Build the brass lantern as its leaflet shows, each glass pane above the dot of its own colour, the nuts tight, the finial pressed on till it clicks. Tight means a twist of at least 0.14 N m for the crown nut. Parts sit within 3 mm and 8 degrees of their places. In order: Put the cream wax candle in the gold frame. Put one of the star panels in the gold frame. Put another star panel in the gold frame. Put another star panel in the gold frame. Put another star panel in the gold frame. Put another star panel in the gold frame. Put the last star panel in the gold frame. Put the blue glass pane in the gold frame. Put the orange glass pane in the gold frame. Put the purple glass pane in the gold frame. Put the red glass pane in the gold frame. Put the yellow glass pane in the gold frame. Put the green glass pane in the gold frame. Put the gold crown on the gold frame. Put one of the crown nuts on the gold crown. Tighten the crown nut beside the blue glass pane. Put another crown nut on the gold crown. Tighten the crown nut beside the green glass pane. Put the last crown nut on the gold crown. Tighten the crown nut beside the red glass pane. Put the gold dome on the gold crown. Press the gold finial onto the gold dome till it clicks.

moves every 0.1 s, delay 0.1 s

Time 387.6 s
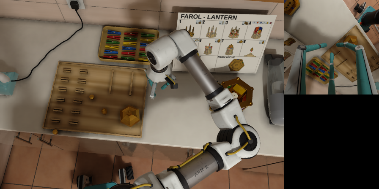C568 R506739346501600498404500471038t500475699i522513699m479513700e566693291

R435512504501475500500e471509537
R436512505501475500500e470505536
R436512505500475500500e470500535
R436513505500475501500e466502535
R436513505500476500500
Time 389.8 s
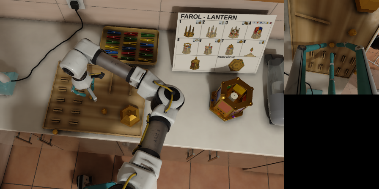C568 R440769352501600499469500405038t500475699i522513699m479513700e519707323

hold
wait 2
R499505498
R499511498t500502500i499499500m501499500
R499518498t500505499i493496498m507496498
R499520498t500501500i498499500m501499500
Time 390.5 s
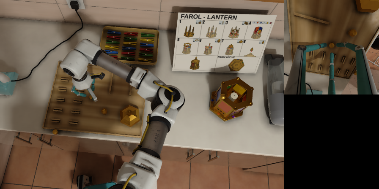C568 R440772352501600499469500405036t500476699i521512699m479512700e520708322

R499519498t500504499i495497498m506496498
R499516498t500499501i502501501m497501501
hold
R500504499
hold
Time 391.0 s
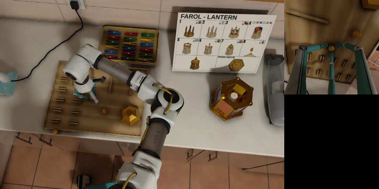C568 R440779352502600499469500405032t500477700i519511699m481511699e520711321

hold
R499499499
hold
Rt500506500i496497500m505497500
Rt500511500i491495500m510495500
Rt500507500i494497500m506497500
Rt500504498i494497498m506497498
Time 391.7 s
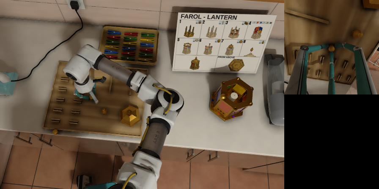C568 R440779352501600499469500405020t500484700i514508700m486508700e520711321

Rt500507497i490494496m510494496
hold
hold
hold
hold
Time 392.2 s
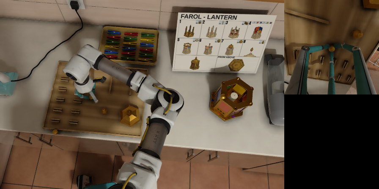C568 R440779352501600499469500405018t500485699i514508699m487508699e520711321

hold
R499493499
R500487499500499500500
R500480499500497500500
R500475499500493500500
R499468499500489500500
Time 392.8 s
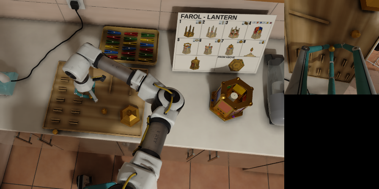C568 R441774352501600499471500404018t500485699i514508699m487507699e520709322

R500463499500485500500
R505460499500481500500
R513459499500478500500
R529465500500476500500
R544472500500475500500
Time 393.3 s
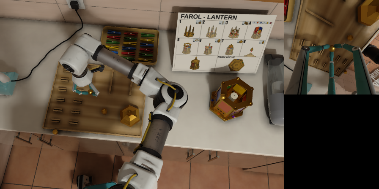C568 R444760353501600500495500400018t500485699i514508699m487507699e522703323

R555477500500475500500
R559479500500475499500
R559480501500476499500
R558480501500476499500
R558480501500476500500
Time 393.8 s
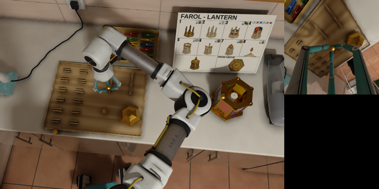C568 R467751356501600501530500405018t500485699i514508699m487507699e539695317

R558479500500475500500
R558480500499475500500
R558480501499475499500
R558480501500475499500
R558480501500475499500t500505498m510496496
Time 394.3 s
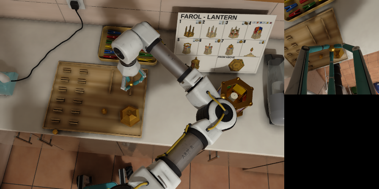C568 R492743359501600500562500421018t500485699i514508699m487507699e555689305

R558480501500475500500
R558481501500476500500
R557482502500476500500
R555484501500475499500
R554487501500475499500
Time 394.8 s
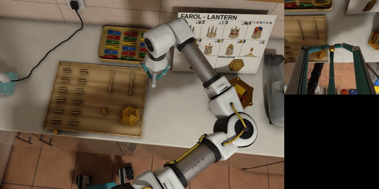C568 R519735362500600501587500451017t500485698i514507699m487508699e567683290

R553490501500475499500
R553493501500475500500
R552494501500475500500
R552495501501475500500i490496496m508495497
R552495501501475499500
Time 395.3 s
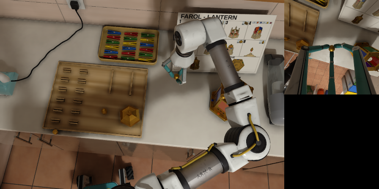C568 R541732365500600501599500485017t500485698i514507699m487508699e572680282

R552495500501476499500
R552494500500476499500
R551494500500475499500i492495497m510496497
R551494501500475499500
R552494501500475499500
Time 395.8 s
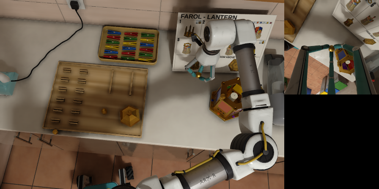C568 R562731367500600501598500521017t500485698i513508698m487507699e575678277

R552495500500476500500
R549496500500477500500
R546497499500479500500
R543499500501482499500
R541501500501485499500t500505499i492494497
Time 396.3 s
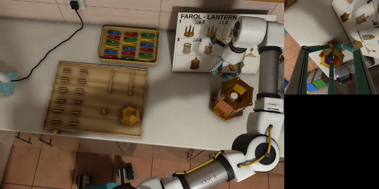C568 R581730368499600501586501551017t500485698i513508698m487507699e575677276

R541503500501487499500
R541504500500488499500
R538505500500489499500
R534506500500490499500
R523509499500493499500
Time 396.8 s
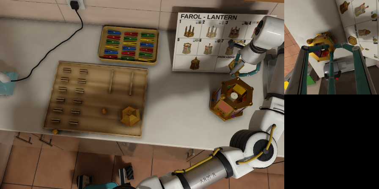C568 R598732370499600501576500565017t500484699i513507698m487507699e574677280

R514513499
R505514498
R501513498
R499508498
hold
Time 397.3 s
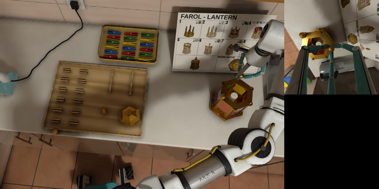C568 R601738370499600501574500567017t500484699i513507698m487507699e573678280

hold
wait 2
Rt500506498i492495497m508495497
hold
R498498498
hold
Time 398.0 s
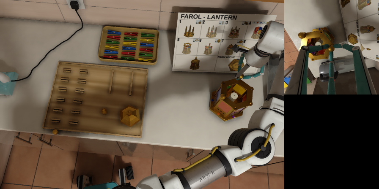C568 R601739370499600501574500567017t500484699i513507698m487507699e573678280

hold
R498498498
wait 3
R499499499
R499500499
R499501499
R498502499
R498502498
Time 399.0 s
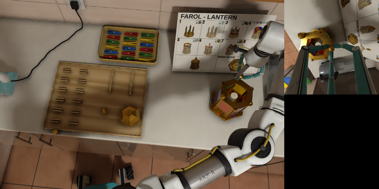C568 R601739370499600501574500567017t500484699i513507698m487507699e573679280

R498502498
R499502498
R499502499
R499502499
hold
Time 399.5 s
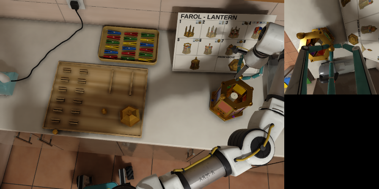C568 R601741370500600501574500567017t500484699i513507698m487507699e573679280

hold
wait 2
R498499498
hold
R498500498
R499500498i493494497
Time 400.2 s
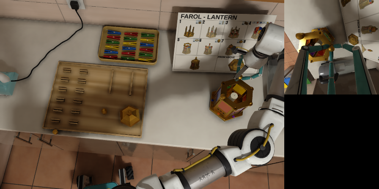C568 R601742370500600501574500567017t500484699i513507698m487507699e573679280

R499501498
hold
R498500498
hold
hold
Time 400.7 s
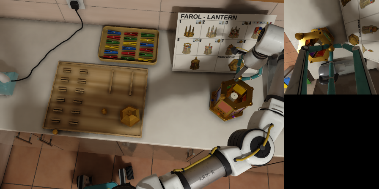C568 R601743370500600501574500567017t500484699i514506698m487507699e573680280

hold
R498497498
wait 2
R498497498500510500500t500508498i490494496m511494496
R498497498500521500500t500510497i487492495m513493494e498498505
R498498498500538500500i486492495m514492494
R498498498501551500500
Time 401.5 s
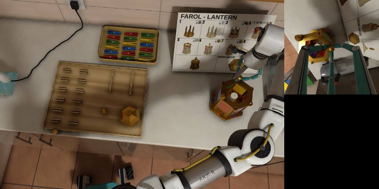C568 R602743370500600501582500557017t500485699i514506698m487507699e573679280

R498498499501559500500i485494495
R498498499501562500500
R498498499500563500500i484496495m512490495
R498498499500564500500
R498498499500564500500
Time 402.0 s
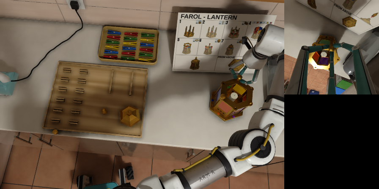C568 R605743369500600501597500476017t500485699i514505698m488508699e573679280

R498498498500564500500
R498498498500563500500i484496495m513489494
R498498498500563500500
R498498498500563499500
R498498498500564499500
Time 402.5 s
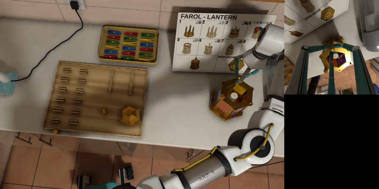C568 R606743365501600500540500408017t500486699i514506699m487506699e573679280

R498498498500564500500
R498498498500563500500i484496494m514493494
R498498498500563500500
R498498498500563500500
R498498498500564500500
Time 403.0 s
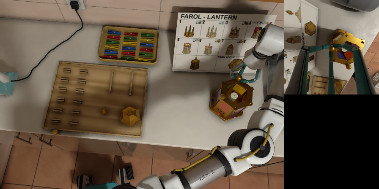C568 R604743362501600499451500413017t500485699i513507698m486505698e573680280

R498498498500564500500i485494495m515495495
R498498498500564500500
R498498498500563499500
R498498498500563500500
R498498498500563500500
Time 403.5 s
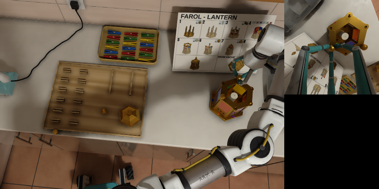C568 R600743362500600498401500486017t500485699i514506699m487506699e573680280

R498498498500564500500
R498498498500564500500e498498505
R498498498500564500500
R498497499500563500500
R498498499500563500500
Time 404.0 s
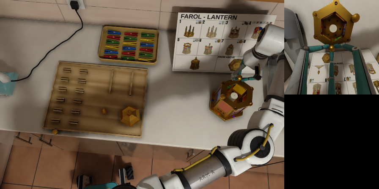C568 R598743365499600499429500570016t500485699i513507699m488508699e573679280

R498498499500562500500
R498498498500553500500
R498498498500542499500
R498498498500526499500m513491494
hold
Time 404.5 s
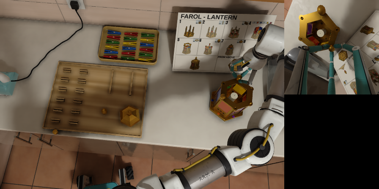C568 R598743368499600499498501600016t500485699i513507698m488508699e573680280

R498498498501504500500
hold
hold
hold
Rt500504499i493497498m507496498
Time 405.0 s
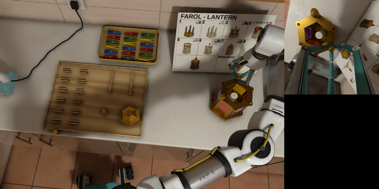C568 R599743368499600500504500600017t500485699i513507699m486507699e573680280

Rt500501500i500500501m501500500
Rt500499500i501501500m499500500
Rt500498500i501501500m499501500
Rt500498499i501501499m499501499
Rt500497500i502501500m498501500
Rt500495500i505503500m496502500
Rt500495501m496502501
Ri504502501m497502501
hold
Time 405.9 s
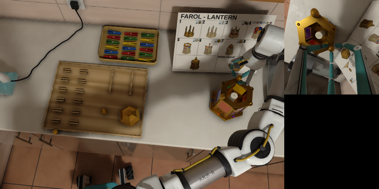C568 R598743369499600500504500600032t500478699i519511699m481511699e573680280

R499498499500493500500t500499500m499501500
R499498499500481500500
R498498499500463500500
R498499498500446500500
R498499498500435500500
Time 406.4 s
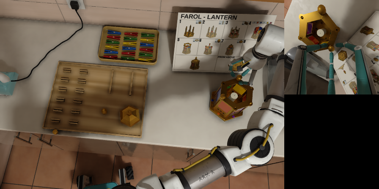C568 R598743367499600500470500595034t500477699i520512700m480511699e573680280

R499499498500429500500
R499499498500427500500
R499499498500426500500
R498499498500426500500
R498498498500427500500
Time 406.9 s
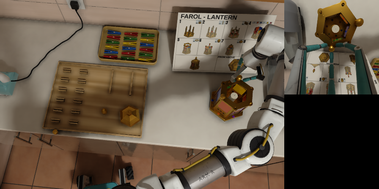C568 R599743363499600498403500522034t500477699i520512700m480511699e573680280

R498498498500427500500
R499498499501427500500
R499498498501426500500
R499498498501426500500
R499498498500426499500
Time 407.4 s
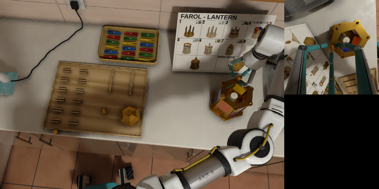C568 R603743362501600499433500426034t500477699i520512700m480511699e573680280

R498499499500426499500
R498499499500426500500
R498498499500426500500
R499498498500427500500
R499498498500427500500
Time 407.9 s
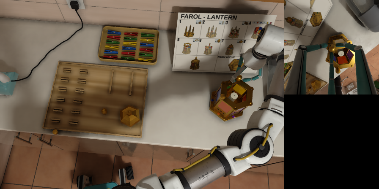C568 R606743365502600500533500405034t500477699i520512700m480511699e573680280

R499498498500427500500
R498498498500426500500
R498498498500426500500
R498499498500426500500
R499499498500426500500
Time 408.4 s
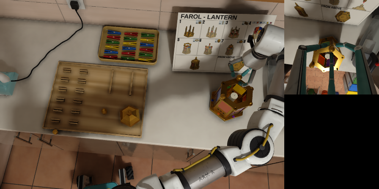C568 R605743369501600501598499482034t500477699i520512700m480511699e573680280

R499499498500426500500
R499498498500433500500
R498498498500446500500
R498498498500464500500t500501500i497498499m502499500e498498506
R498498499500480500500t500505499i492495498m507496498
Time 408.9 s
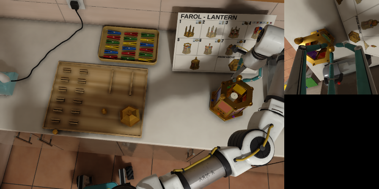C568 R601743370500600501576500565033t500477699i520511700m480511699e573680280

Rt500501500i498499500m502499500
Rt500505499i494497498m506496498
Rt500500501i500500501m500500501
Rt500506501i497498501m505498501
Rt500508501m498502501
Rt500505500i496498500
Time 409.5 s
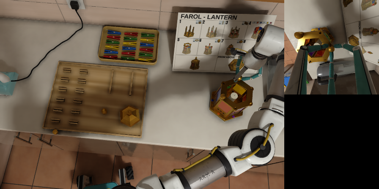C568 R601743370499600501571500570020t500483700i514508700m486508700e573679280

Rt500502499i496498499m504497499
Rt500506497i491495496m511493497
Rt500507497i491494496
Rt500508497i490494496m510494497
Rt500509497i489494496
Rm510494496
hold
R499498498
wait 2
R499498498500511500500
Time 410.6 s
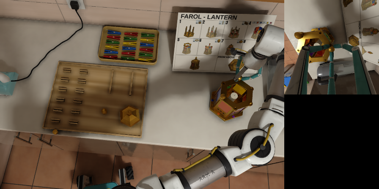C568 R601743370499600501571500570017t500485699i513507699m487508699e573679280

R499498498500523500500
R498498498500539500500
R498498498500551500500
R498498498500559500500
R499498498501563500500
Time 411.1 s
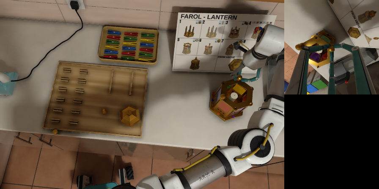C568 R603743370500600501595500532017t500486699i513507699m487509699e573679280

R499498498501564500500
R499498498500564500500
R499498498500564500500
R498498498500564500500
R498498498500564499500
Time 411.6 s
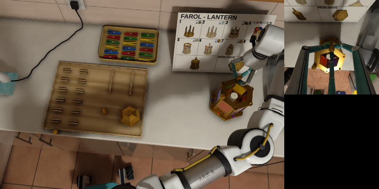C568 R606743367501600501577500437017t500486699i513507699m487509699e573679280

R498498498500563499500
R498498498500563500500
R498498498500564500500i486493495m511492496
R498498498501564500500t501508498i488494496m509493497
R498498498500564500500t501508498
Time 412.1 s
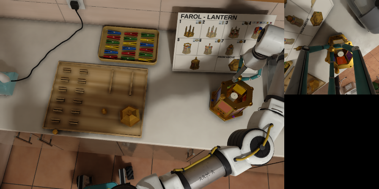C568 R605743364501600500497500400017t500485699i513506699m487508699e573680280

R498498498500564500500t501508498
R498498499500564500500t501508497
R498498499500564500500
R498498499500564500500t501509497i486493495m510492496
R498498499500564500500t501508498i487494495m508493497
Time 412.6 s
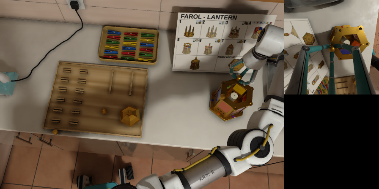C568 R602743362501600499424500435017t500485699i513506699m487508699e573680280

R498498499500564499500t501508498
R498498499500564499500t501509497i486493494m510492496e498498504
R498498499500563500500t501511497i485492494m512491495
R498497499501563500500t501512496i483491493m514491494
R498498498501564500500t501510497i486493495m511492496
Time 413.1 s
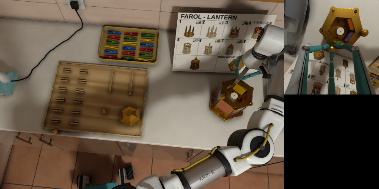C568 R599743363500600498402500521017t500485699i513506699m487507699e573680280

R498498498500564500500t501512496i484492494m512491495
R498498498500564500500t501512496i483492494m513491495
R499498498500564500500t501512496
R499498498500562500500t501508498i489495496m509494497
R499497498500554500500t501508498
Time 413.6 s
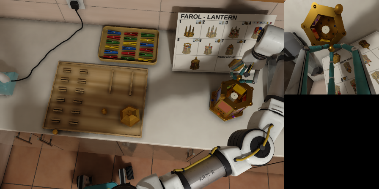C568 R598743367499600499458500591016t500485699i512506699m487507699e573680280

R499498498500542500500i489494496
R499498498500526500500t501509497
hold
hold
hold
